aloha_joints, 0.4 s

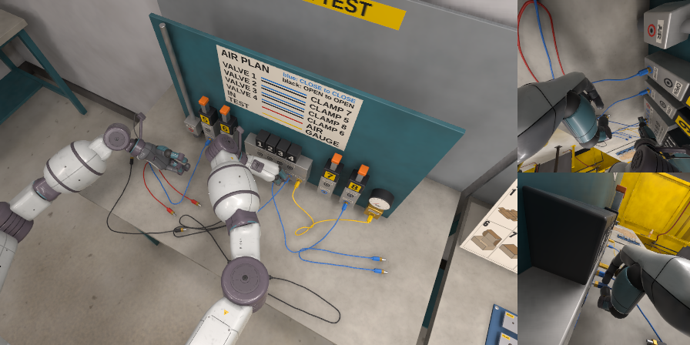R joints 113 7 -92 52 39 -110 135, 961 -108 872, 25 -25 -94, -2 -97 25, 0, tips 23 44 134, 28 70 136, 9 56 79. L joints 81 47 -43 87 103 -70 125, 834 181 931, 21 -98 -3, 0 -3 100, 9, tips 24 -37 133, 26 -79 135, 9 -54 93. Torso joints 376. Base. Camera 468 -346 1949, 40 25 -88, 49 -87 -3
[1.412, 0.828, -0.743, 1.521, 1.799, -1.230, 2.176, 0.08, 0.024, -0.037, 0.133, 0.026, -0.079, 0.135, 0.009, -0.054, 0.093, 1.970, 0.114, -1.598, 0.904, 0.673, -1.928, 2.351, 0.00, 0.023, 0.044, 0.134, 0.028, 0.070, 0.136, 0.009, 0.056, 0.079, 0.376, 0.000, 0.000, 0.000]

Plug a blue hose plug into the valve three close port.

[1.413, 0.825, -0.744, 1.516, 1.799, -1.231, 2.173, 0.08, 0.024, -0.037, 0.133, 0.026, -0.080, 0.136, 0.009, -0.054, 0.093, 1.970, 0.083, -1.599, 0.831, 0.659, -1.890, 2.329, 0.00, 0.027, 0.063, 0.122, 0.031, 0.050, 0.124, 0.009, 0.056, 0.078, 0.376, 0.000, 0.000, 0.000]
